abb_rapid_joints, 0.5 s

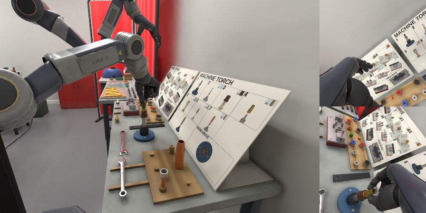R joints 27 37 -56 89 42 -73 -17, 511 -37 148, 0 0 -100, 62 78 0, 0, tips 9 37 124, 20 58 125, 7 44 71, -10 41 63, -21 40 56. L joints 4 57 -3 95 4 -115 1, 559 206 381, 0 0 -100, -100 0 0, 96, tips 15 12 123, 21 -106 124, 4 -106 125, -13 -107 122, -28 -104 102. Torso joints 754. Base. Camera 432 -605 328, 23 92 -32, 97 -23 4
T_ROB_R: MoveAbsJ [27.0,36.6,-56.5,88.8,42.4,-72.7,-17.3], vmax, fine, tool0;
T_ROB_R: g_MoveTo 0.0;
T_ROB_R: Set_thumb [9.4,36.8,123.9];
T_ROB_R: Set_index [19.9,57.7,125.3];
T_ROB_R: Set_middle [6.9,44.1,70.6];
T_ROB_R: Set_ring [-9.9,40.6,62.5];
T_ROB_R: Set_little [-20.9,40.2,56.0];
T_ROB_L: MoveAbsJ [3.9,57.3,-2.9,95.3,3.7,-115.4,1.1], vmax, fine, tool0;
T_ROB_L: g_MoveTo 96.0;
T_ROB_L: Set_thumb [15.0,12.0,123.1];
T_ROB_L: Set_index [21.1,-105.7,124.2];
T_ROB_L: Set_middle [4.0,-106.2,125.3];
T_ROB_L: Set_ring [-12.6,-106.9,121.5];
T_ROB_L: Set_little [-28.2,-104.4,102.2];
Set_torso [753.7];
Set_base [0.0,0.0,0.0];

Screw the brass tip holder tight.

T_ROB_R: MoveAbsJ [27.0,36.6,-56.5,88.9,42.3,-72.8,-17.3], vmax, fine, tool0;
T_ROB_R: g_MoveTo 6.7;
T_ROB_R: Set_thumb [15.6,30.2,124.0];
T_ROB_R: Set_index [15.1,63.6,125.3];
T_ROB_R: Set_middle [6.9,44.0,70.6];
T_ROB_R: Set_little [-20.5,40.3,56.1];
Set_base [-0.2,-0.1,0.0];
